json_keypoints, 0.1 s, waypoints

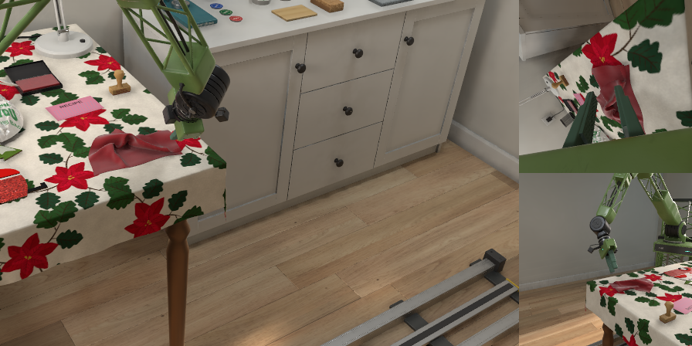R 940 -79 828, 35 55 -76, -46 -60 -65, 30. Camera -146 -849 1645, 74 36 -57, 49 -87 8
{"arm": {"points": [898.3, -145.3, 918.9, 951.9, -63.8, 844.7, 928.7, -93.9, 811.8]}}

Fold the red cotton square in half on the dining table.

{"arm": {"points": [898.7, -123.4, 932.5, 955.4, -51.9, 850.7, 926.6, -80.5, 821.1]}}
